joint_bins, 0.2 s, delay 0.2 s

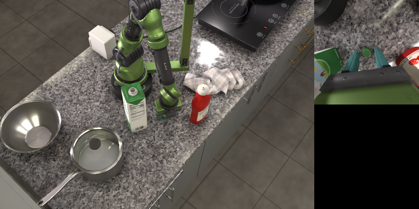R joints -43 14 -9 144 -158 -39 -159, 157 128 20, -20 -4 -98, -20 98 0, 46. Camera 844 54 1187, -53 3 -85, 7 100 -1

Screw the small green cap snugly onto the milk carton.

128 128 128 128 128 128 128 92
